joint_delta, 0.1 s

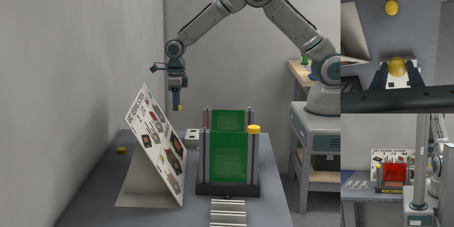R joints -6 40 -11 92 9 49 -7, 618 -23 149, 0 0 -100, -4 -100 0, 35. Torso joints 614. Base. Camera 495 1586 619, 9 -95 -30, -100 -9 -2

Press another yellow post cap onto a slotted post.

R471456496530492515527490 B500500500
